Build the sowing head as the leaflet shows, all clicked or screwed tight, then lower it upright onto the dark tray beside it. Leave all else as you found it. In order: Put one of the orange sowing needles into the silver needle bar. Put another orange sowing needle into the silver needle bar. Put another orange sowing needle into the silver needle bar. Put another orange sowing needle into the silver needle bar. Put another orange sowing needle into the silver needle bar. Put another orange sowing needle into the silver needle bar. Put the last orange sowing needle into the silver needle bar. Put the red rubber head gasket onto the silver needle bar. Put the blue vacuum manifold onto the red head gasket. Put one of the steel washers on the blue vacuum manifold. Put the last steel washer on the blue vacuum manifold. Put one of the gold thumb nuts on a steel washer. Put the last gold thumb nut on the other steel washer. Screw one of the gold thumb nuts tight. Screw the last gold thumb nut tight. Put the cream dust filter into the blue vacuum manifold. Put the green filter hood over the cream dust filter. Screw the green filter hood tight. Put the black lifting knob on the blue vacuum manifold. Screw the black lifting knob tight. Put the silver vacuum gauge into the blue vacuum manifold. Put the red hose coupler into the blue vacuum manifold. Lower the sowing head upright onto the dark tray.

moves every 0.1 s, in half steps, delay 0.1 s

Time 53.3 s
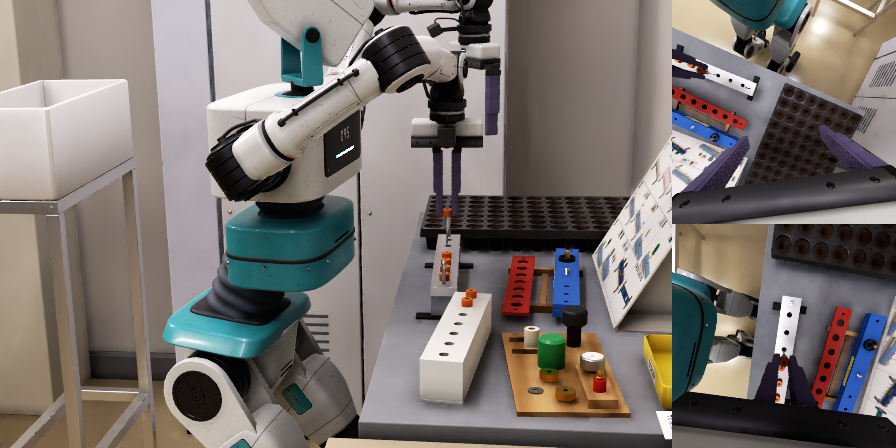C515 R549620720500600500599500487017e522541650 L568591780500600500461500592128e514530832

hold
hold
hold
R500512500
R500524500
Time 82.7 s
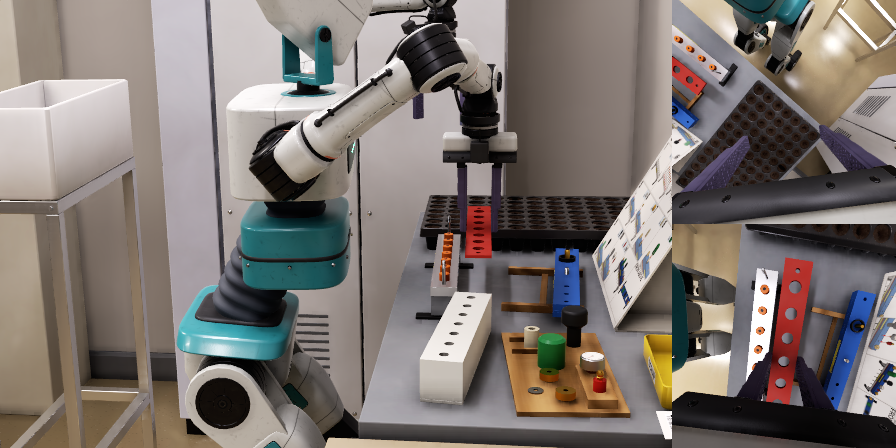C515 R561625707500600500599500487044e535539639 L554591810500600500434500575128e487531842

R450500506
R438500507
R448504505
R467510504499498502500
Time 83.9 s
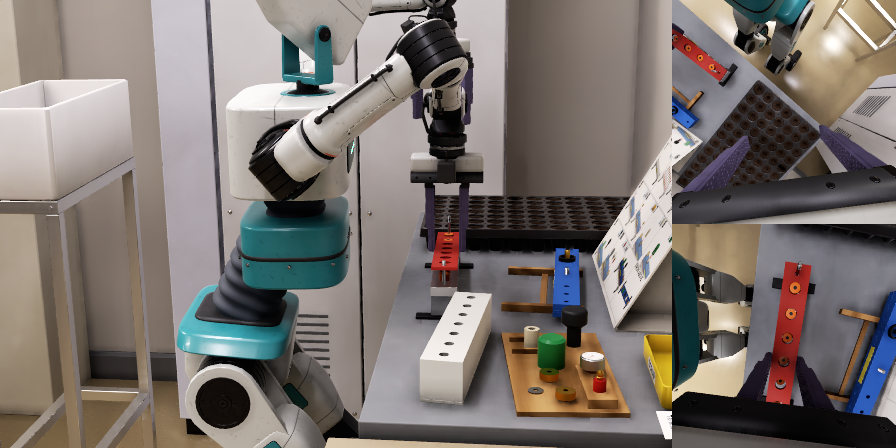C515 R548634709500600499599500487044e535538641 L554591810500600500434500575128e487531842

R500530500
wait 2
R500520500
R500510500
R500500500507500499500
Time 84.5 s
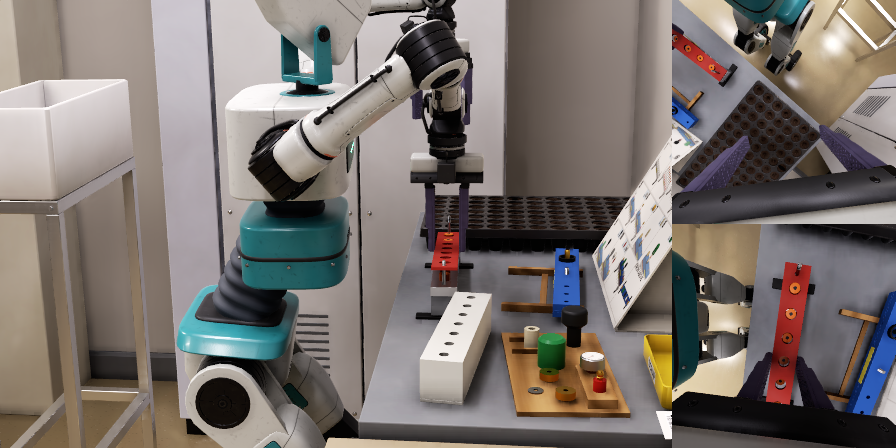C515 R548634709500600499599500487044e535539641 L554591810500600500434500575128e487531842

R500490500510500498500
R500484500513500497500
R500484500512500499500
R502490501
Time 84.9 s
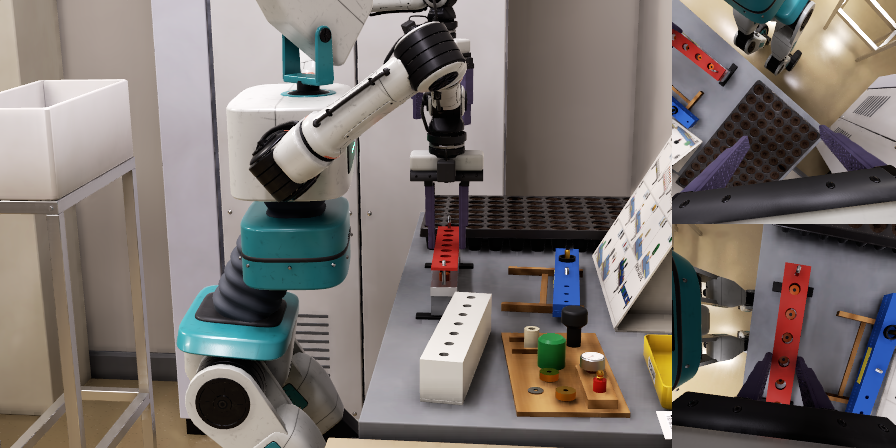C515 R548632709501600505599499487044e533539635 L554591810500600500434500575128e487531842

hold
hold
hold
R500506500
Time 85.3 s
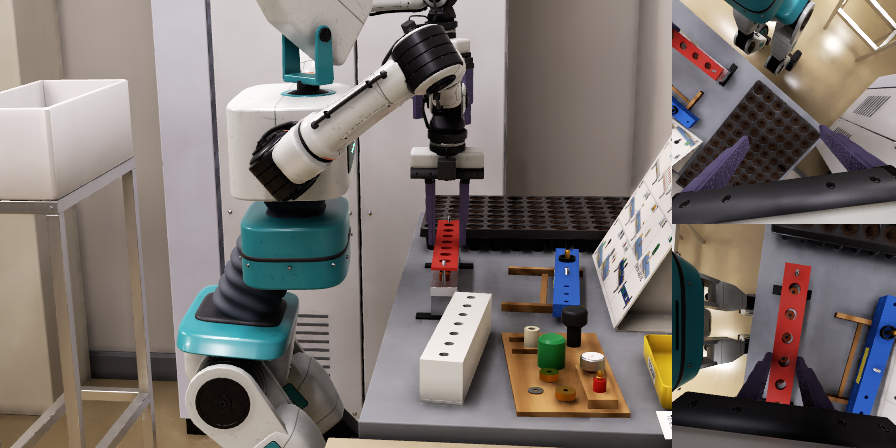C515 R548631709501600507599500487044e533539635 L554591810500600500434500575128e487531842

R500512500
R500516500
R500520500
R500520500
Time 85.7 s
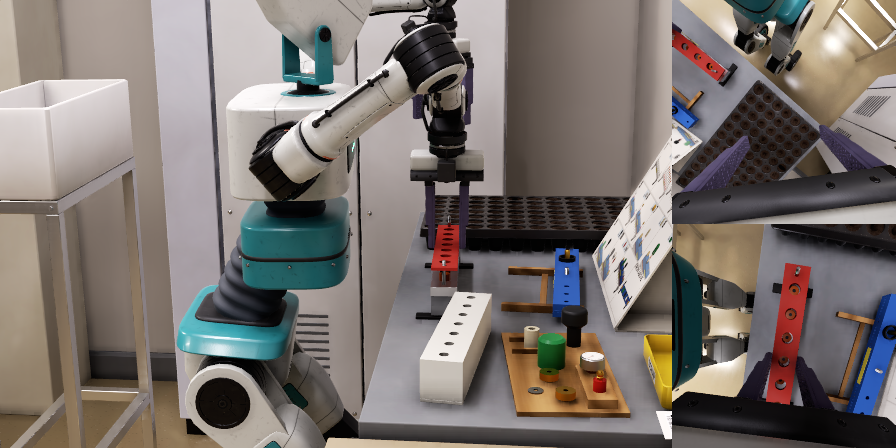C515 R548633709501600505599500487044e534540636 L554591810500600500434500575128e487531842

R500520500e500504496
R500524500
R500530500
hold
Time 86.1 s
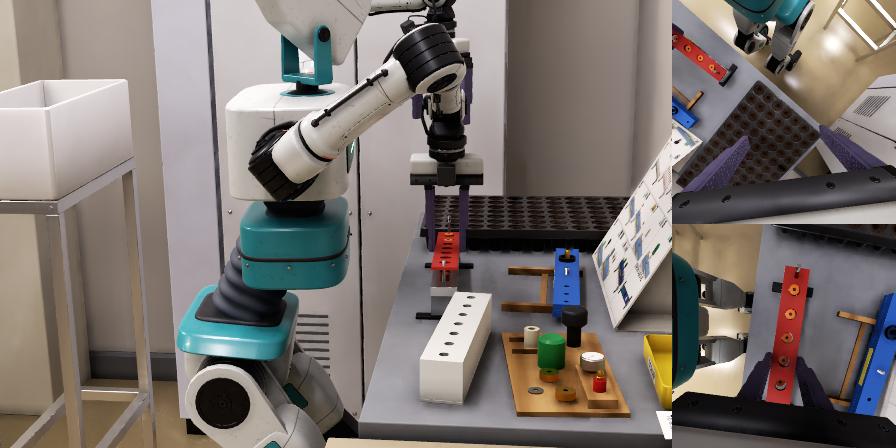C515 R548634709501600506599500487044e534539636 L554591810500600500434500575128e487531842

hold
R500516500
R500502500504500500500
R499490502507500499500
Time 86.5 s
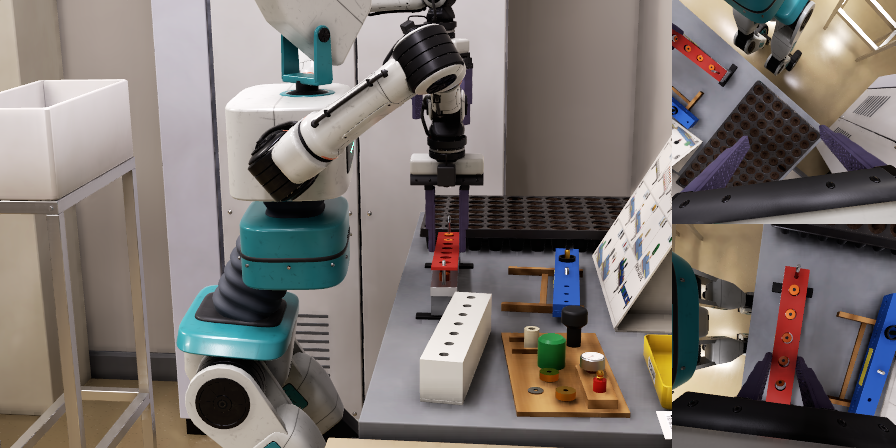C515 R548634709501600506599500487044e534540636 L554591810500600500434500575128e487532842

R497482501512500499500
R497486501
R500494500503500499500
hold
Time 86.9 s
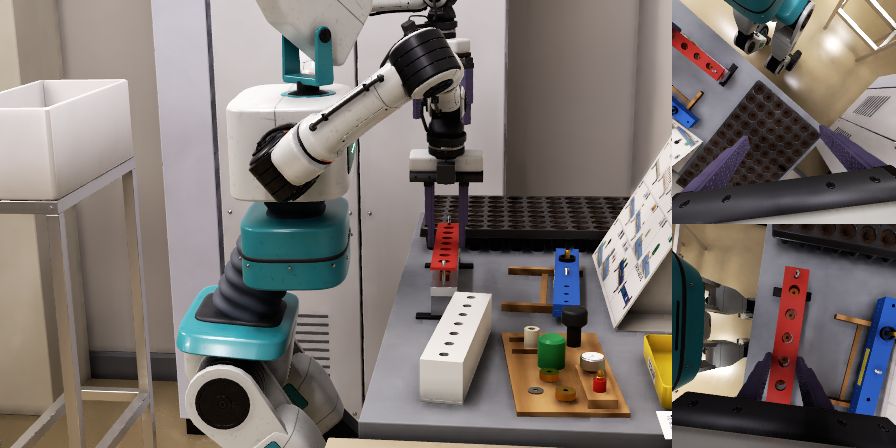C515 R548632709501599512599500487044e532540631 L554591810500600500434500575128e487531842

hold
R500506500
R500512500
R500516500
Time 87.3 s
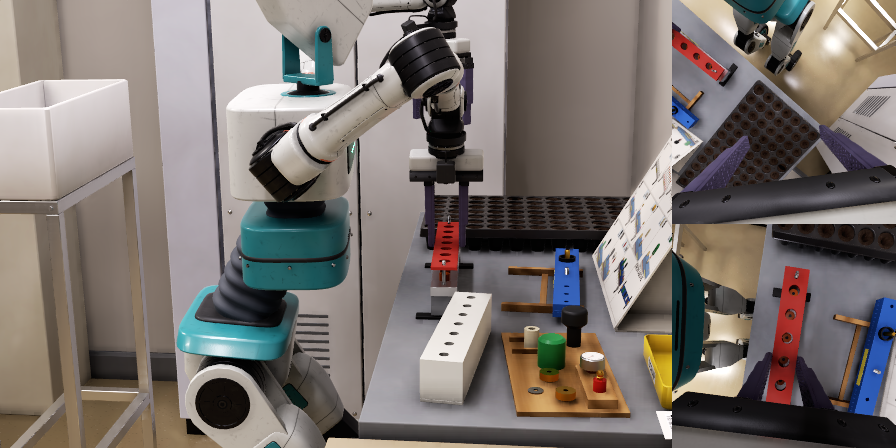C515 R548632709502599512599500487044e532541632 L554591810500600500434500575128e487531842

R500516500
R500516500
R498514499
R500514500
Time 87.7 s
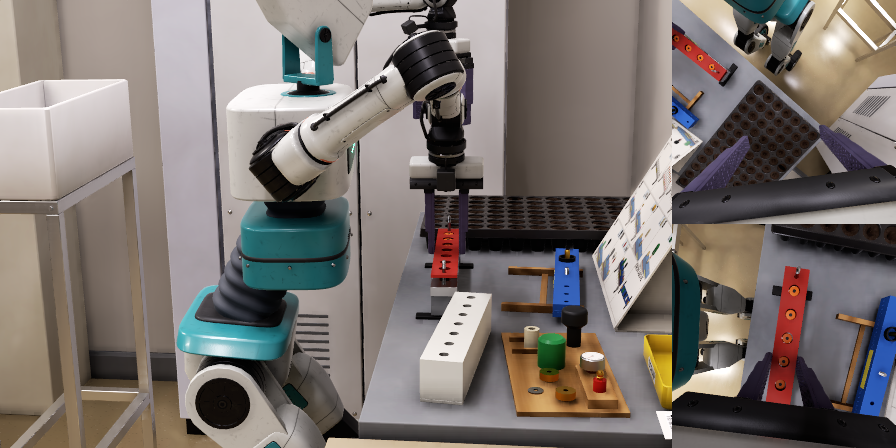C515 R548636709502599512599500487044e533542632 L554591810500600500434500575128e487531842

R500512500
R500508500
hold
hold
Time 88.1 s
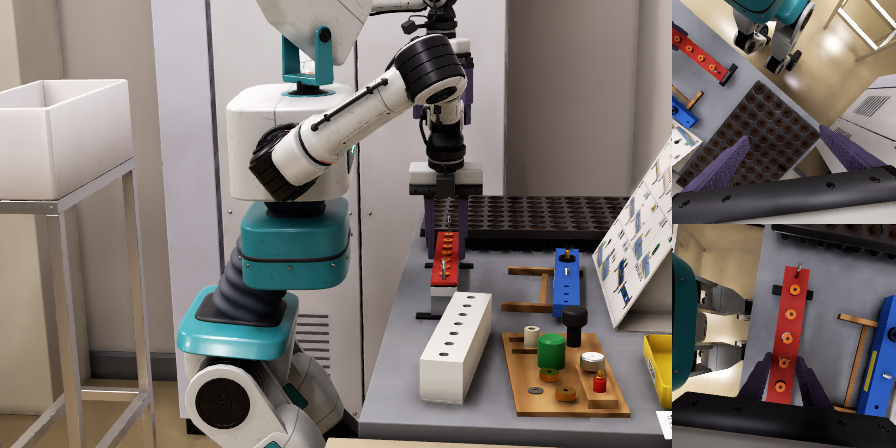C515 R548637709502599514599500487044e534543631 L554591810500600500434500575128e487531842

R500504500495500502517
hold
hold
hold
R501498498
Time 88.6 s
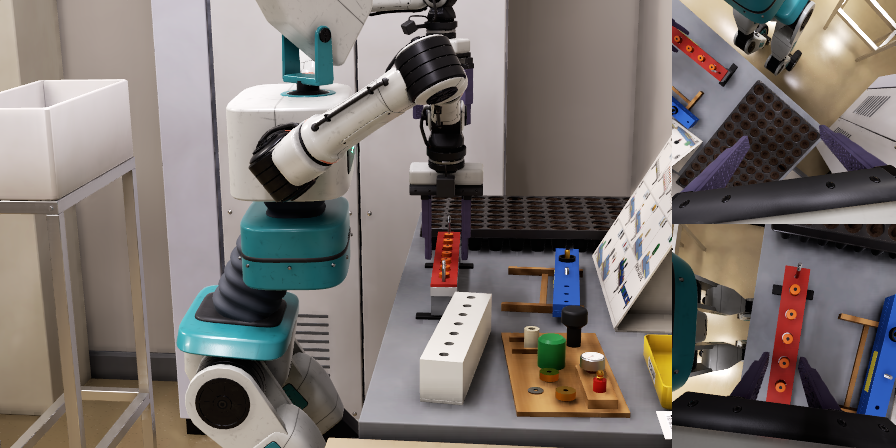C515 R548638709501599513599500487061e534543632 L554591810500600500434500575128e487531842

R499486497496500500500
R502470496493500501500
R512450495488500501500e490472520
R526440493486502502500
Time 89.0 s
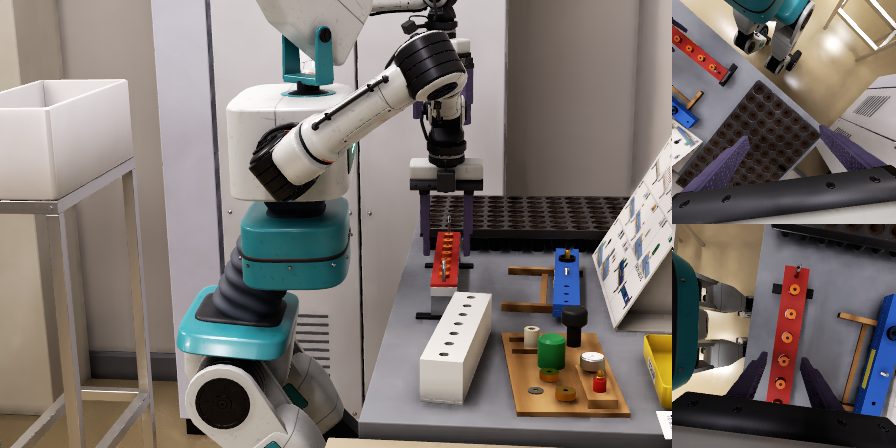C515 R548633709501600508599500487061e533539635 L554591810500600500434500575128e487531842

R554456491487502503500
R582482487492502503500
R603504482496504500500
R612518482498506499500e529528519
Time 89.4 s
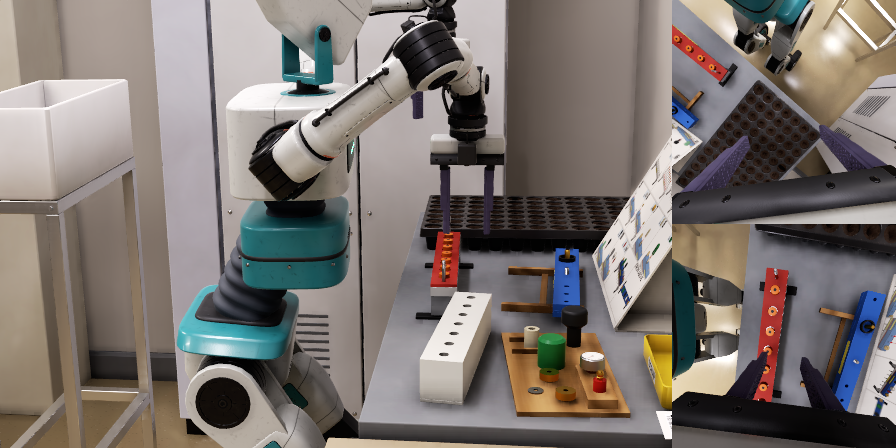C515 R562625706499600501599501485061e536541639 L554591810500600500434500575128e487531842

R618522483500506500500
R618522483499506497500
R611520484
R598518487499504497500
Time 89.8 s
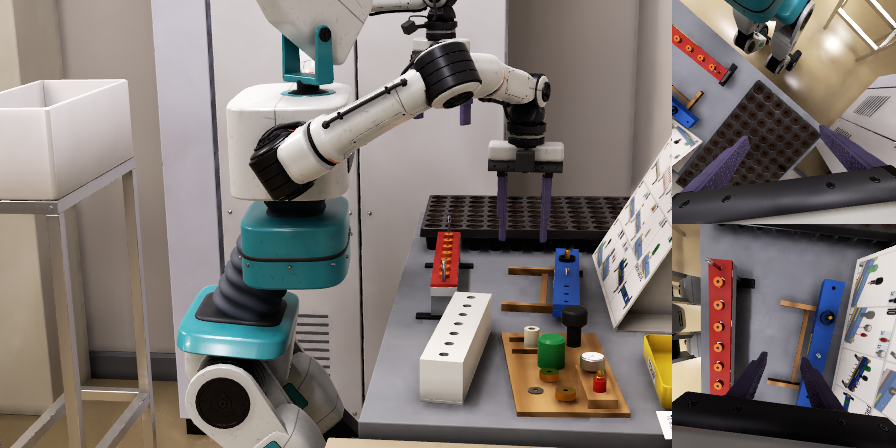C515 R587630703499600500598501481061e544549645 L554591810500600500434500575128e487531842

R572514489
R544510493
R521504497
hold
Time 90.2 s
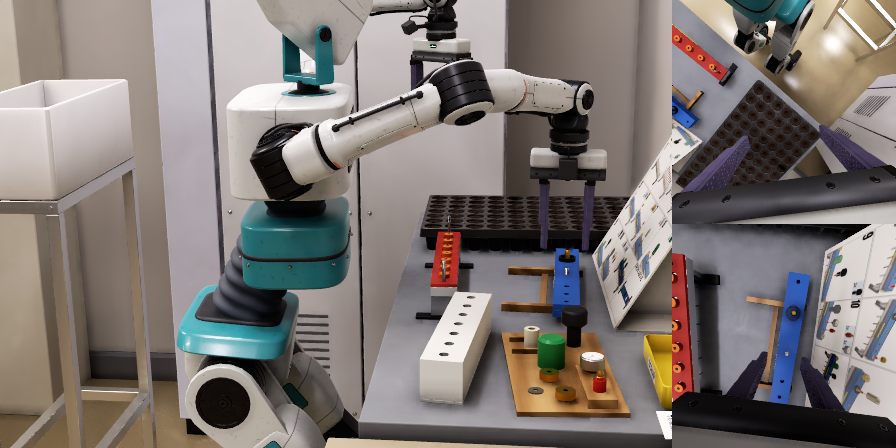C515 R601632701499600500598501480061e547554650 L554591810500600500434500575128e487531842

R502500501501502498500
R500500500
hold
hold
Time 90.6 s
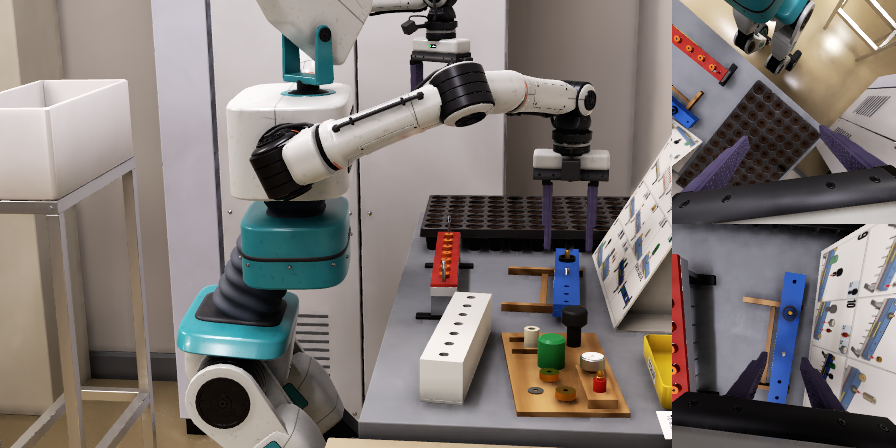C515 R601632701500600500598500479061e547554649 L554591810500600500434500575128e487531842

hold
R500518500
R501536498
R499556497e507518499
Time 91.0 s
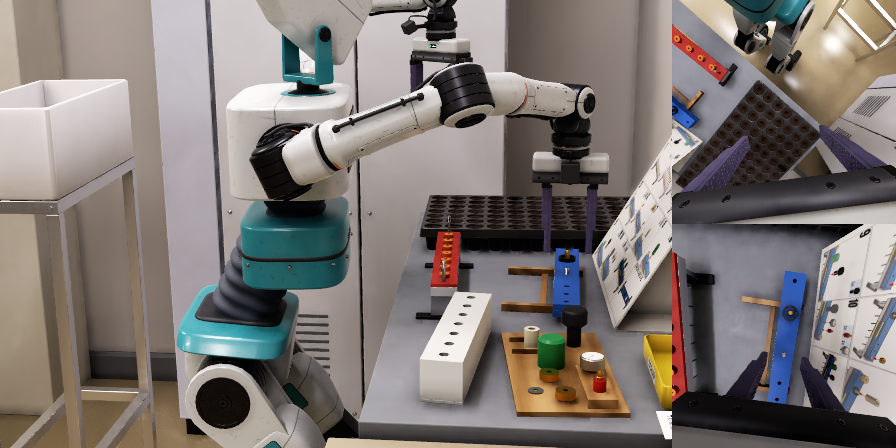C515 R601636701500600500598500479061e548556649 L554591810500600500434500575128e487531842

R498566499e508522502
R500556500
R500536500
R500516500
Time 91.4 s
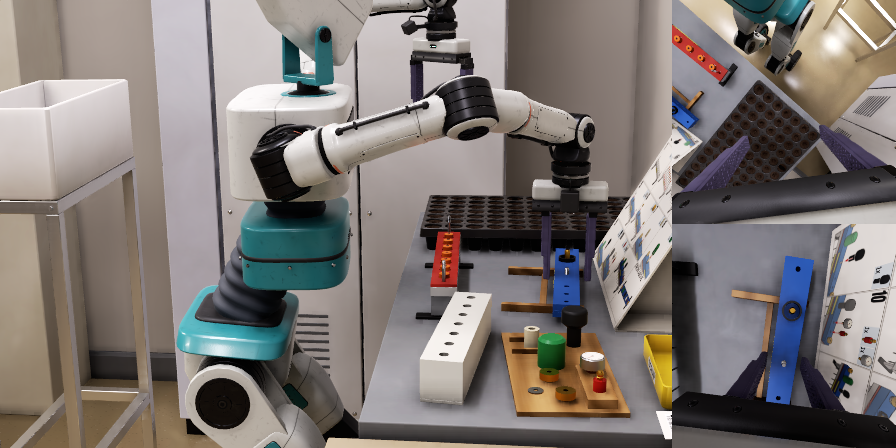C515 R601648700500600500598500479061e550560649 L554591810500600500434500575128e487531842

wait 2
R500500500500500500460
R500500500500500500460
R500500500500500500460
hold
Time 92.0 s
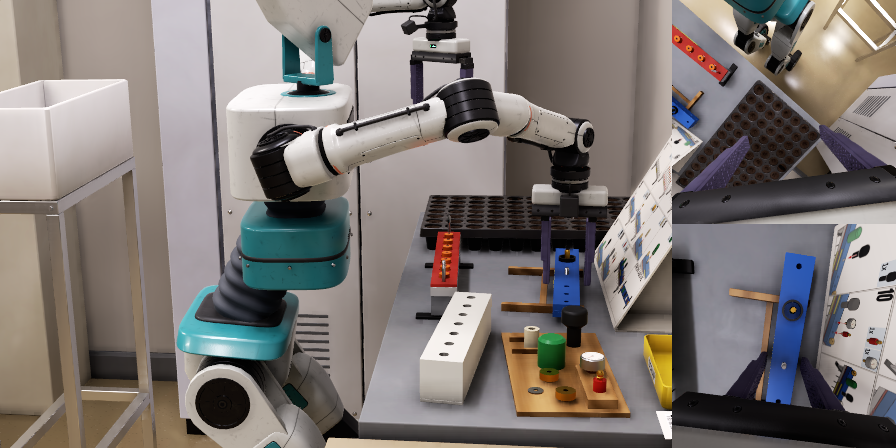C515 R601648700500600500598500479059e550561649 L554591810500600500434500575128e487531842

R500500500500500500460
R500500500500500500490
R500500500500500500490
R500500500500500500490
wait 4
R500488500
R500472500
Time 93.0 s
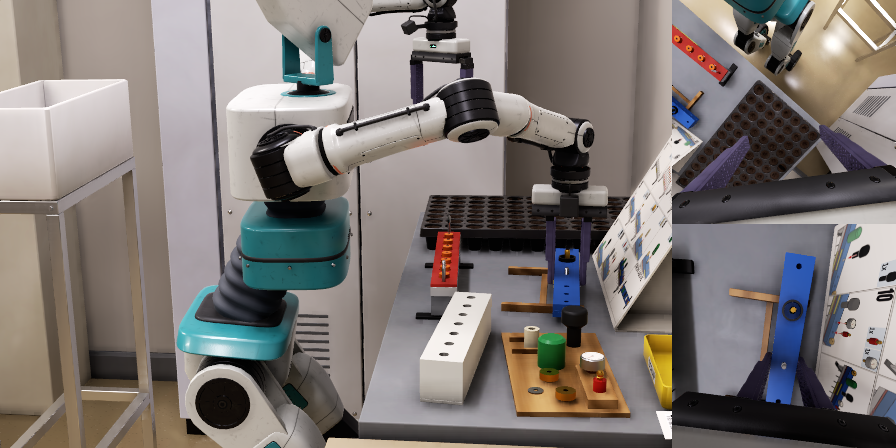C515 R601648700500600500598500479044e550560649 L554591810500600500434500575128e487531842

R502444501
R500418500
R490408502
R475412505500498500500
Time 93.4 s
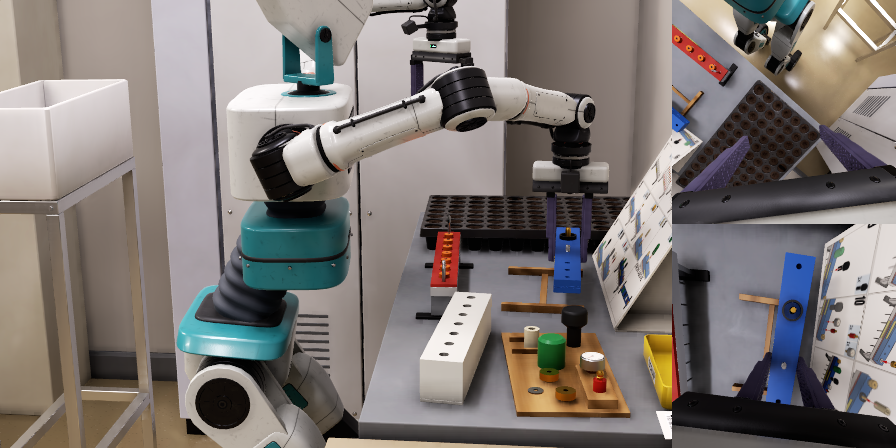C515 R600633701500600500598500479044e547554649 L554591810500600500434500575128e487531842

R448436510500496500500e473452482
R422462513500494500500e470454474
R405482515500494500500e469464469
R397494518499494502500e471472472
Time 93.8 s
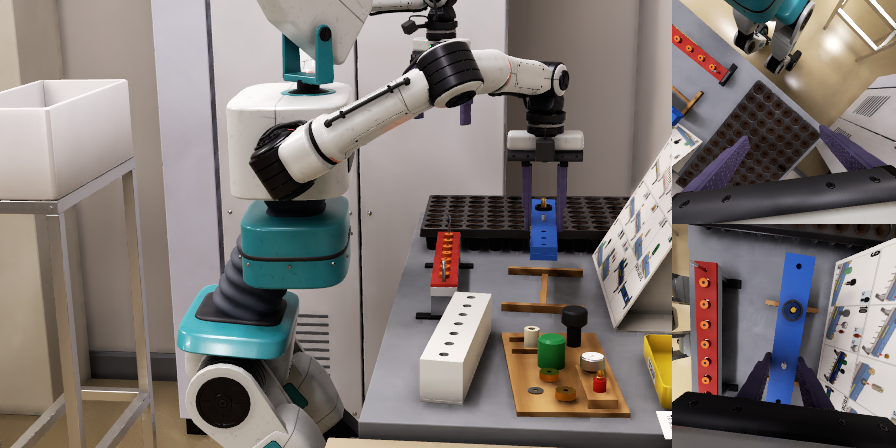C515 R585623703501600500598499483044e540544643 L554591810500600500434500575128e487531842

R402498518499494502500e475474479
R414498515501494503500e479478485
R439498510501496503500
R465498507
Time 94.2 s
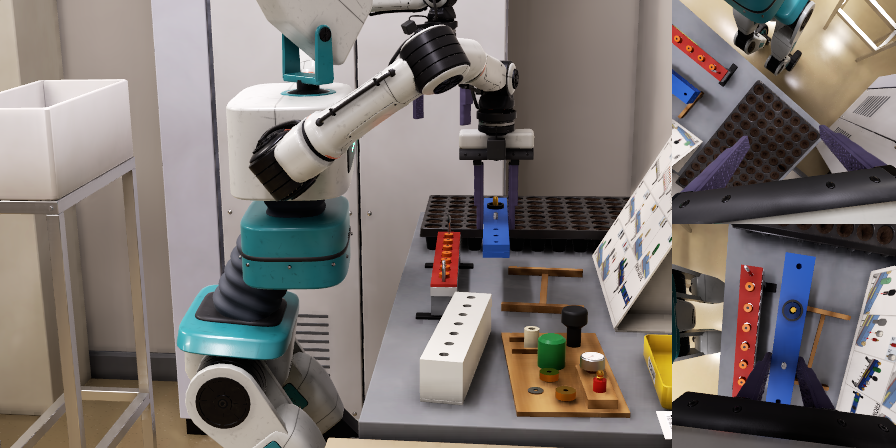C515 R567623706501600500599499486044e536540639 L554591810500600500434500575128e487531842

R485498504
R495498502
R500498500500498500500
R500498500
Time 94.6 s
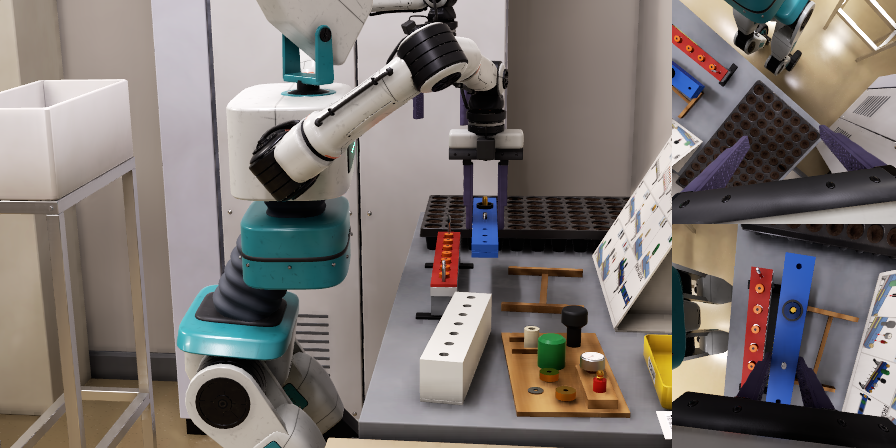C515 R565623707500600500599500487044e535539639 L554591810500600500434500575128e487531842

hold
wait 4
R486498502
R469498504
R446496509
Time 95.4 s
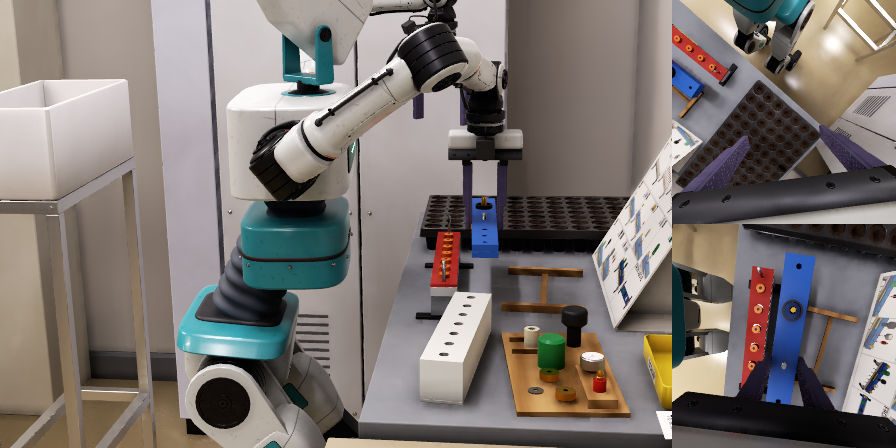C515 R563624707500600500599500487044e535539639 L555591810500600500434500575128e487531842

R430498510500502500500
R438502507
R455504504e490488502
R476510504e496494503
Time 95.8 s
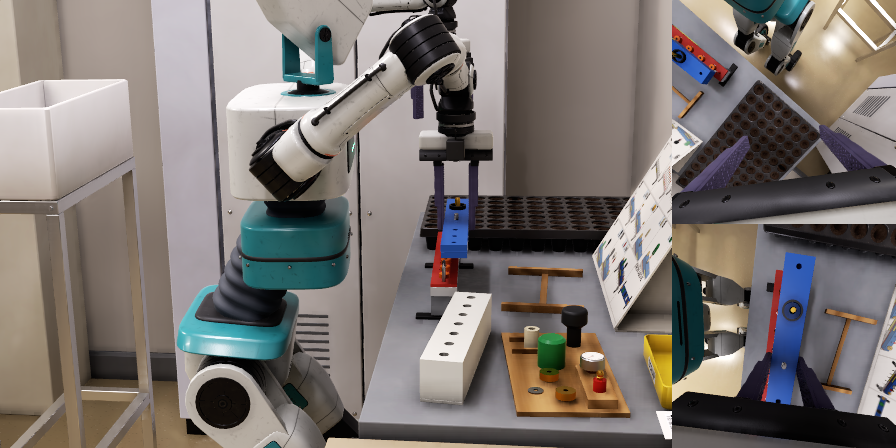C515 R550624709501600500599499487044e532535639 L554591810500600500434500575128e487531842

R490514502e503502504
R499516502e505506503
R500516500e505504503
R500510500e504502502
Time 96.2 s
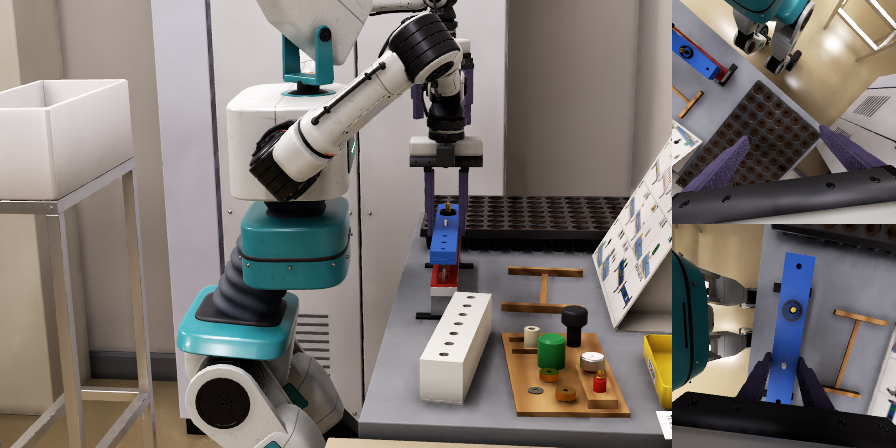C515 R548628709500600500599500487044e533536639 L554591810500600500434500575128e487531842

hold
hold
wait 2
R501498498
R501506498
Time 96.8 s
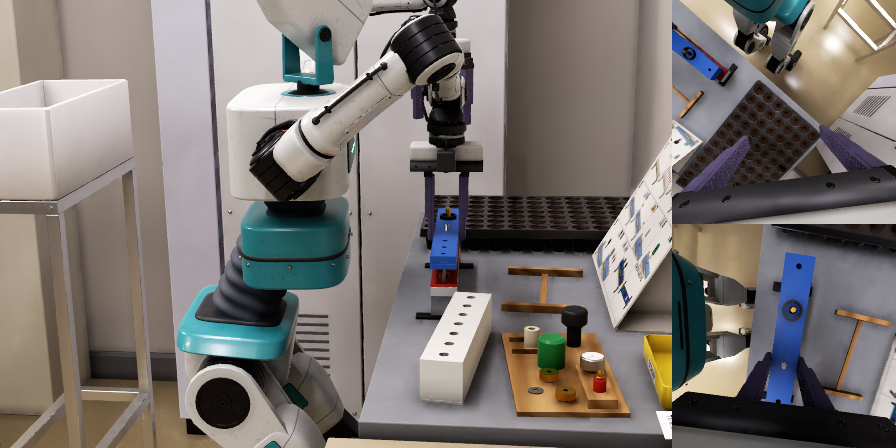C515 R548629709500600500599500487044e533536639 L554591810500600500434500575128e487531842

R500516500
R498520499
R498522499
R502518501
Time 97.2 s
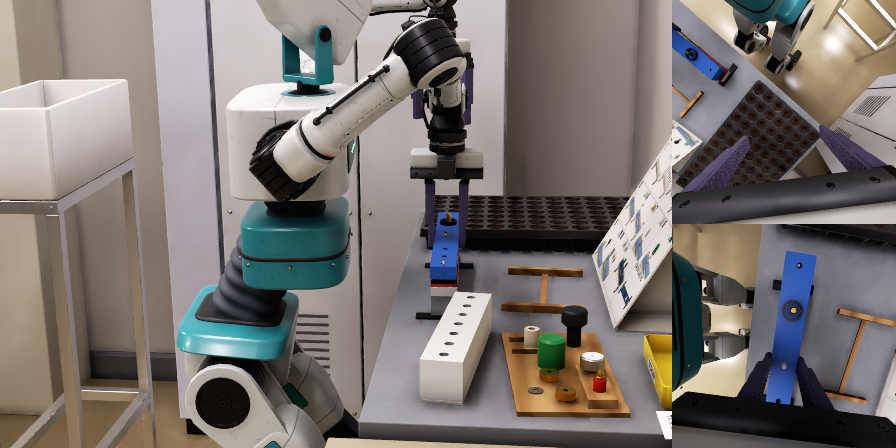C515 R548633709500600500599500487044e534538640 L554591810500600500434500575128e487531842

R500514500
hold
hold
hold
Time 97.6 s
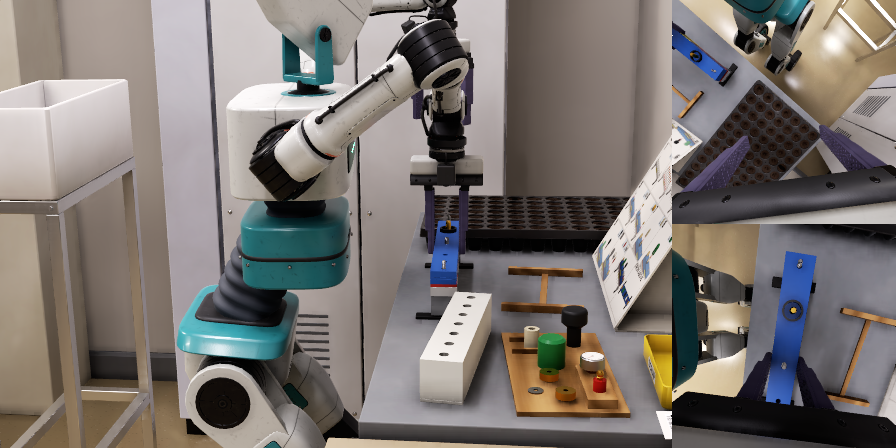C515 R548635709500600498599500487044e535538641 L554591810500600500434500575128e487531842

R500502500504500500516
hold
hold
hold
hold
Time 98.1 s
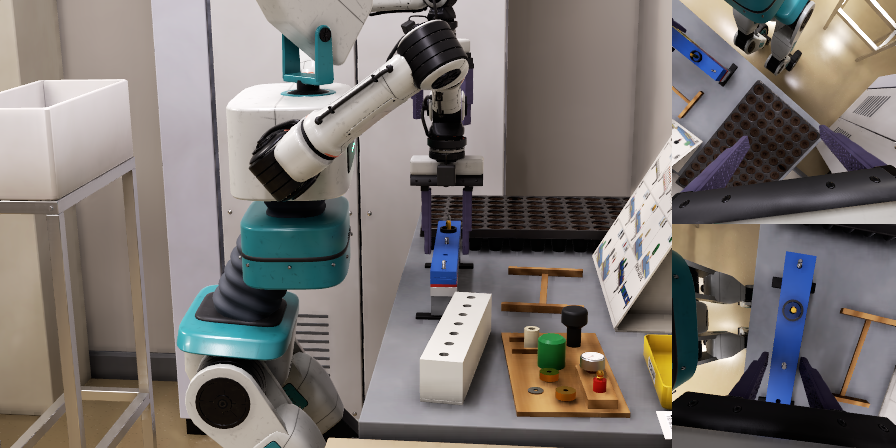C515 R548635709500600500599500487060e535539641 L554591810500600500434500575128e487531842

hold
R500498500
R500482500
R500462500
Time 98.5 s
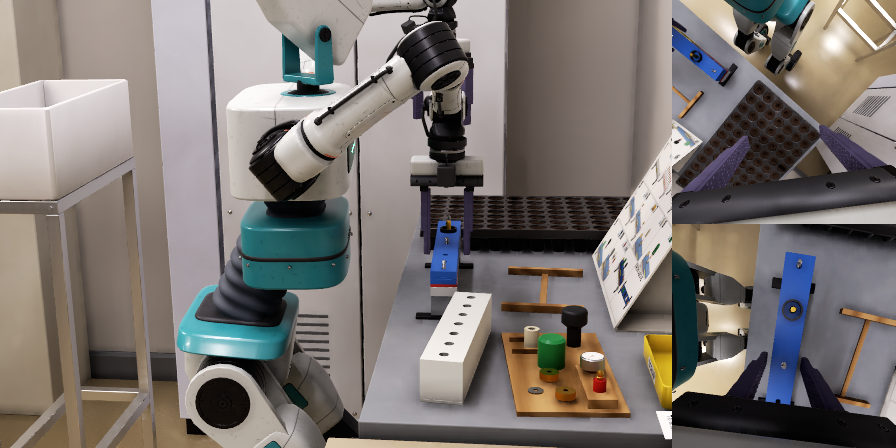C515 R548634709500600500599500487060e535538640 L554591810500600500434500575128e487531842

R504436493500498500500
R509420482500496500472e468478475
R520436452500490500500e467492454
R532466422500484500500e470516434
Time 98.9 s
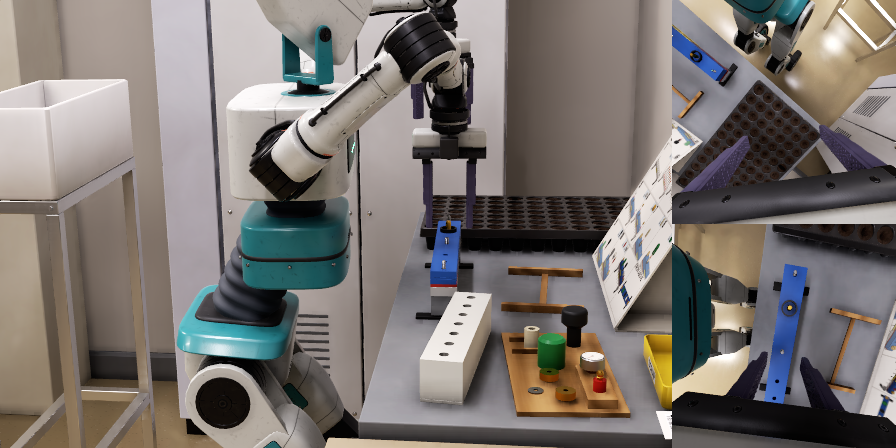C515 R550619704501600501600500491060e528535633 L554591810500600500434500575128e487531842

R542496398499480502500e472536421
R548510385497478501500e470546420
R550514382498476499500e468548426
R551516380498476499500e465548431
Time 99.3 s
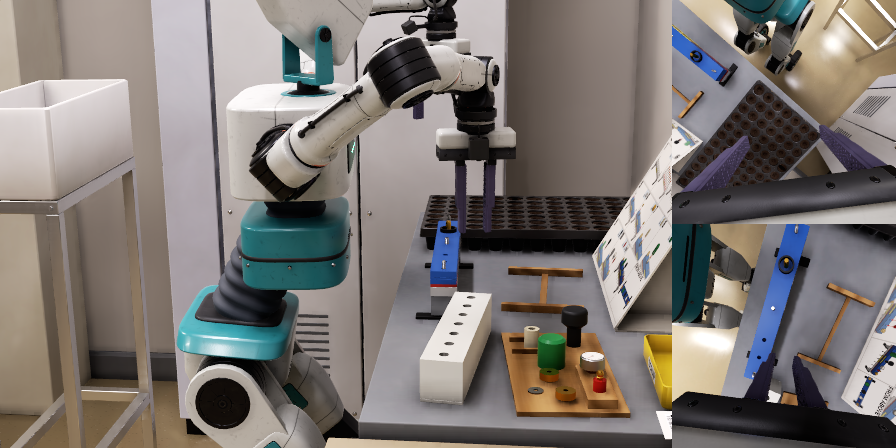C515 R560620680500600501600500507032e521545615 L554591810500600500434500575128e487531842

R551518380498476499500e466546443
R551516380498476499500e468542453
R551516380498476499500e473536464
R551516380496476498500
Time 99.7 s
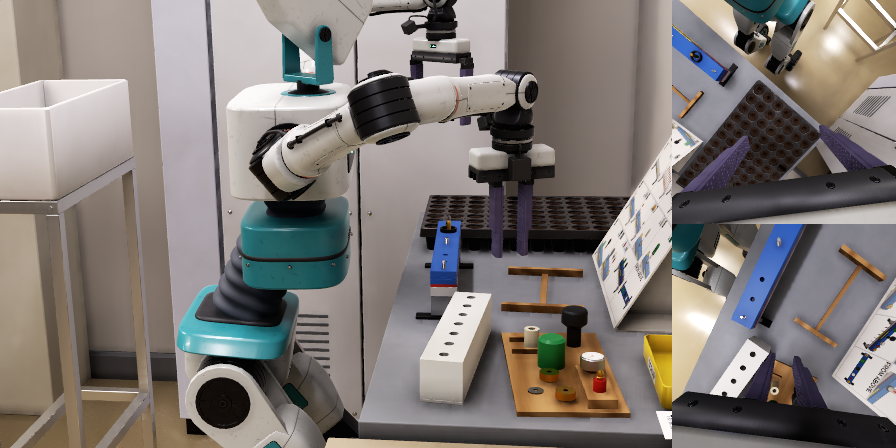C515 R571623653500600502597500526032e514555603 L554591810500600500434500575128e487531843

R551516380496476498500
R552514378498476499500
R554514379498476499500
R552518383496476498500e509512500
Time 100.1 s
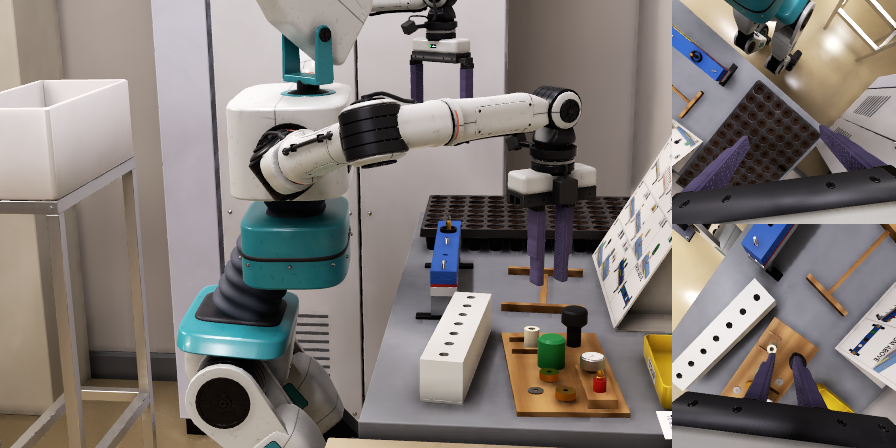C515 R582626627499600502590500543032e512561600 L554591810500600500434500575128e487531842

R545530402496480498500
R535544426496484498500
R521546457
R511538483
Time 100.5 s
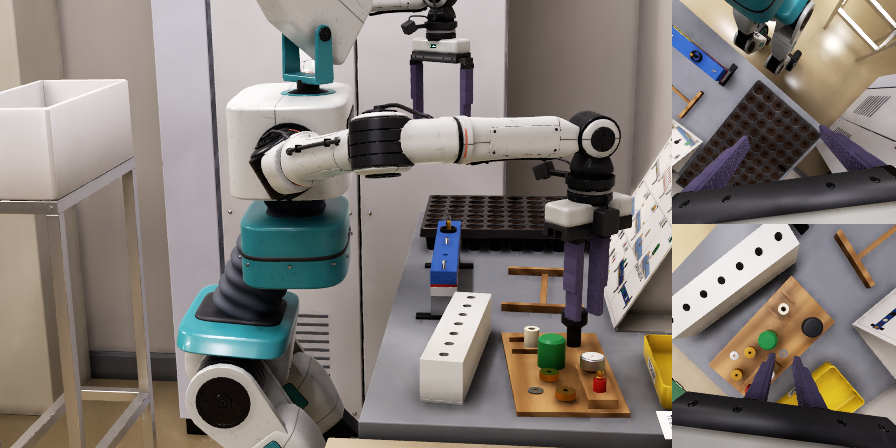C515 R589635610499600501585500553032e515565600 L554591810500600500434500575128e487531843

R504522497
R502508501
hold
R502498501500498500500
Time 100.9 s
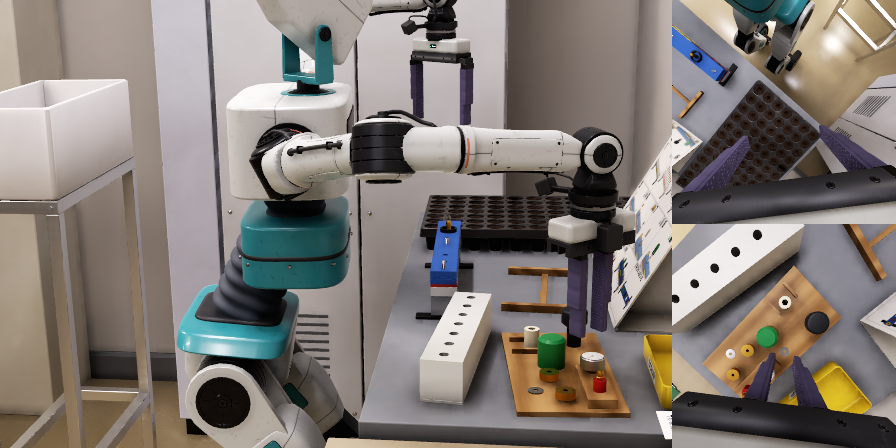C515 R589638610500600500585500553032e515566600 L554591810500600500434500575128e487531843

hold
R500500500
hold
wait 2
R500514500
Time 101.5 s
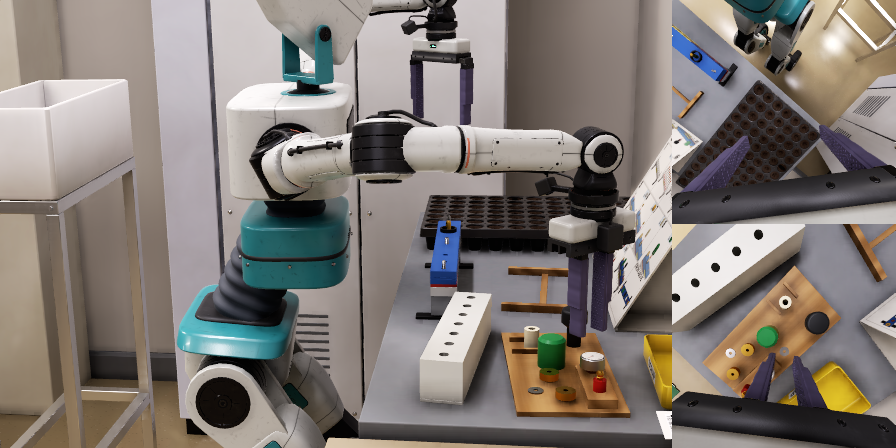C515 R590638610500600500584500554032e515566600 L554591810500600500434500575128e487531843

R500530500
R500550500
R500560500
R499550502501500498500
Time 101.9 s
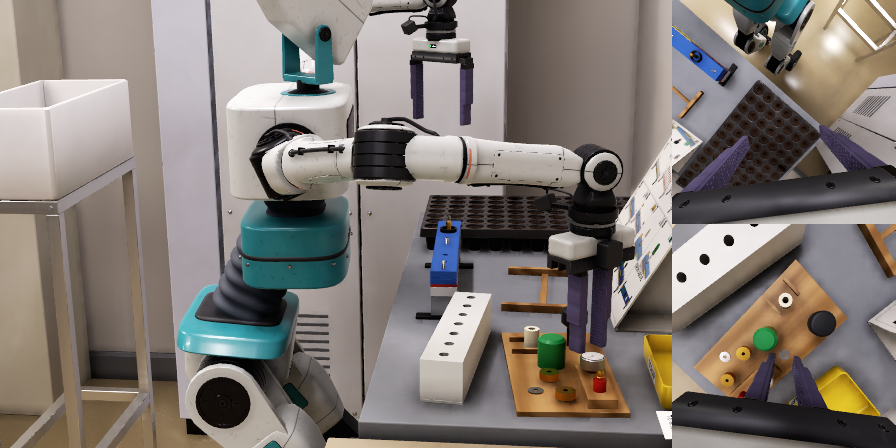C515 R590647610499600500584501554032e516569599 L554591810500600500434500575128e487531843

R499530502
R500512500
hold
hold
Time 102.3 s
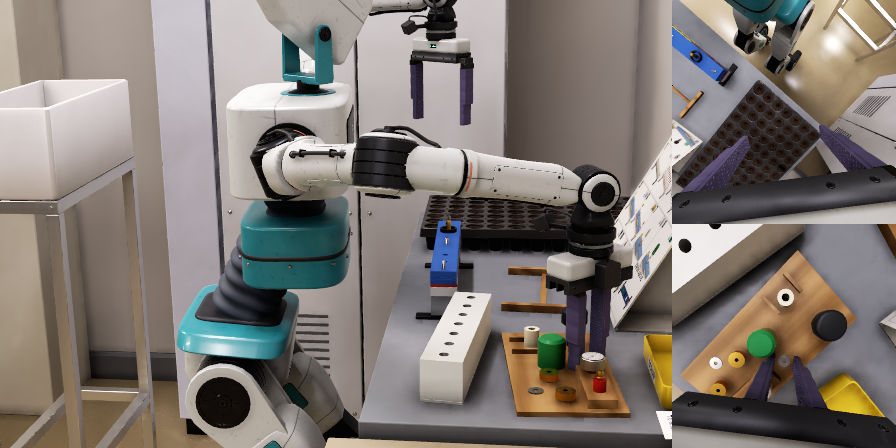C515 R590651610500600500584500554032e516571599 L554591810500600500434500575128e487531843

R500500500500500500468
hold
hold
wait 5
R500484500
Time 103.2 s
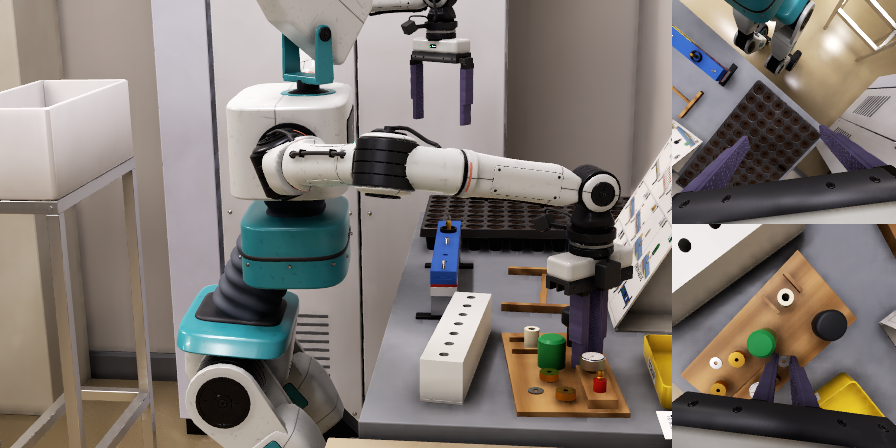C515 R590651610500600500584500554020e516571599 L554591810500600500434500575128e487531843

R500462500e496480503
R499428506500502500500
R496406518
R487416549499508502500
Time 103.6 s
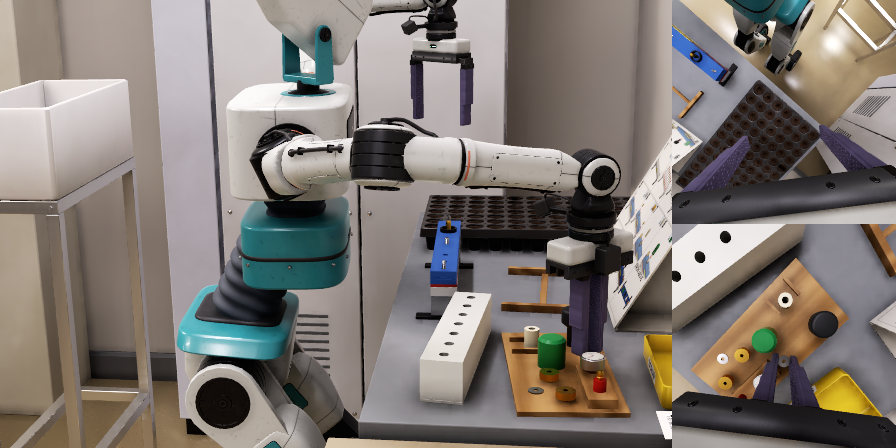C515 R589640611501600500585499553020e514566599 L554591810500600500434500575128e487531842

R477442582499514502500
R471464608500516500500
R467478620502518501500e506472514
R464486625502518501500e516468521
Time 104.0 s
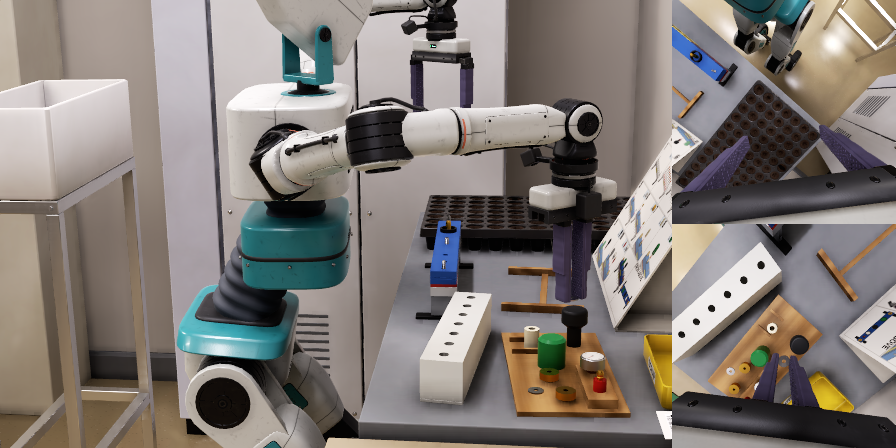C515 R584628630501600499590499544020e514560601 L554591810500600500434500575128e487531842

R463488627502518501500e524470528
R463486627502520501500e530470533
R465486628504520502500e537468543
R465486628504518502500e539464551
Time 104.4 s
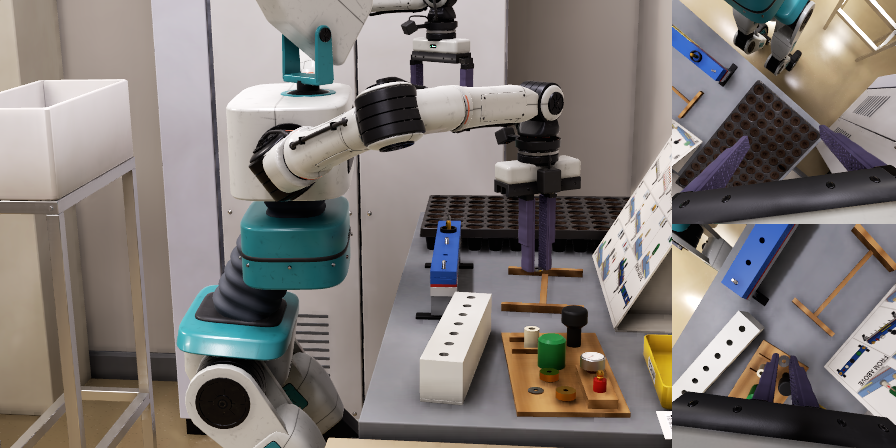C515 R576625658501600499595500530020e521552609 L554591810500600500434500575128e487531842

R466486626502518501500e541462561
R466484626502520501500e541462570
R465486628502520501500e539462578
R465486628503518499500e536464585
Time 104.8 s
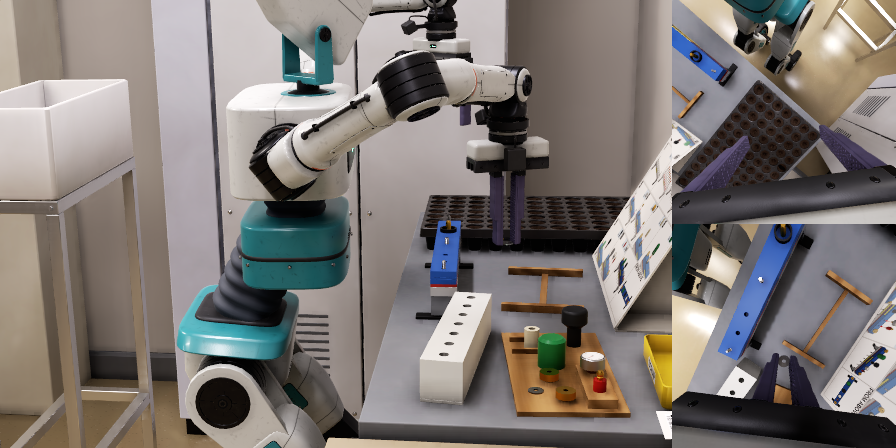C515 R568622685500600499599500516020e530544625 L554591810500600500434500575128e487531842

R467486629503518499500e533466590
R467484629502520501500e529470599
R467484629502520501500e522472605
R465486628503518499500e513478605
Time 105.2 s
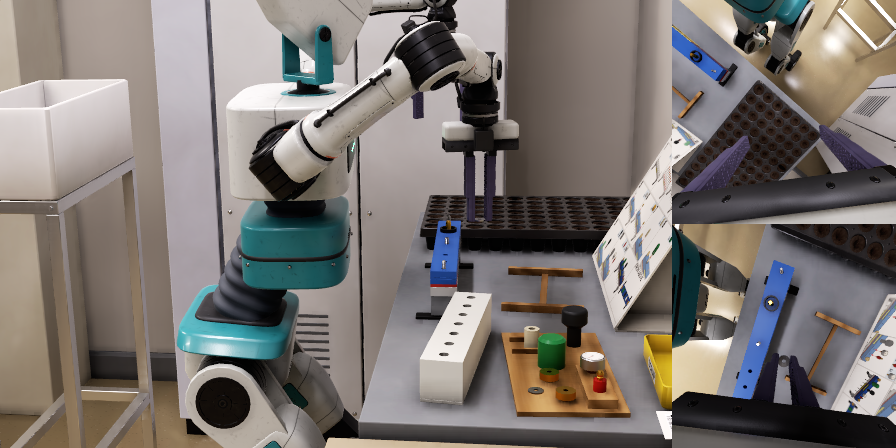C515 R560619713500600499600500502020e536536647 L554591810500600500434500575128e487531842

R466490622503518499500e506484604
R473506603503516499500e505494592
R480522580503512499500e506504572
R488534546e508510542
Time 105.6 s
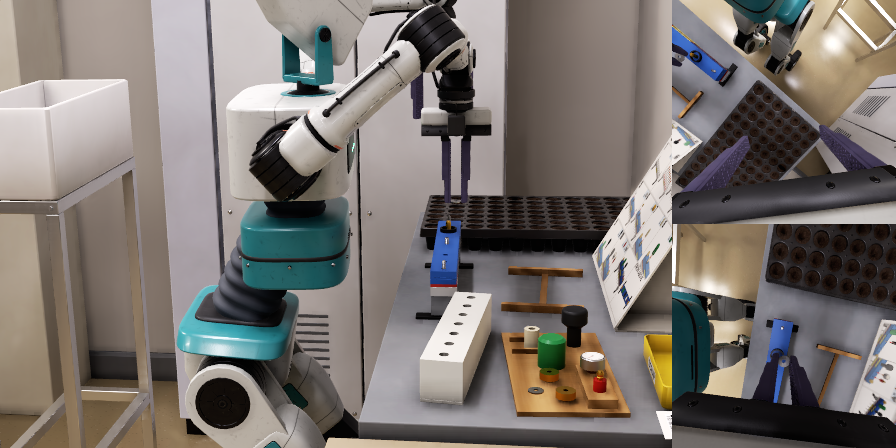C515 R553618738500600499599500489020e537535668 L554591810500600500434500575128e487531842

R496536518502502501500e507512517
R500524504
hold
hold
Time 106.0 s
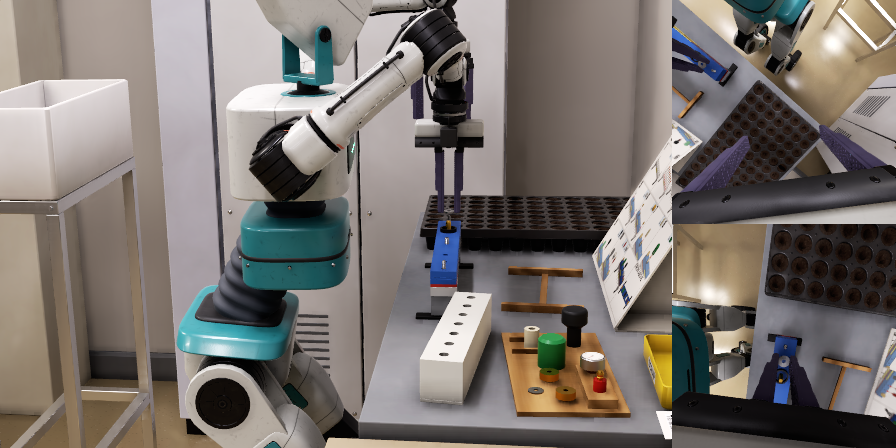C515 R552624742500600500599500487020e538537671 L554591810500600500434500575128e487531842

hold
hold
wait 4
R502502510
R503504521
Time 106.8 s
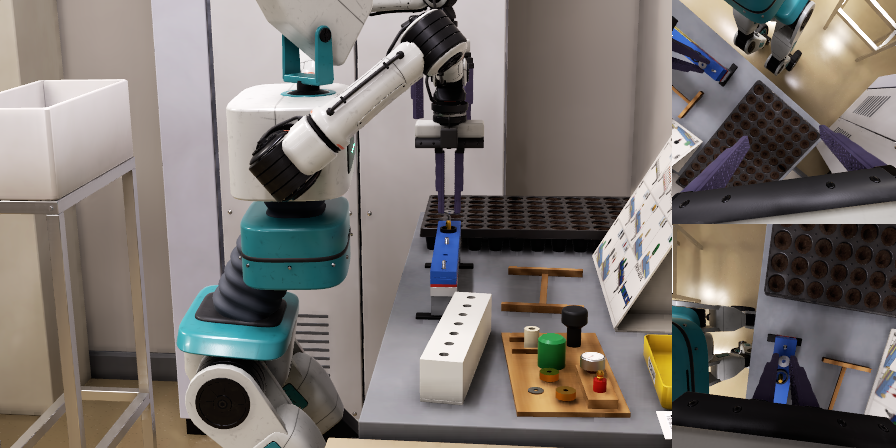C515 R552624742500600500599500487020e538537671 L554591810500600500434500575128e487531842

R504510524
R504514520501500498500
R501518512
R500520504
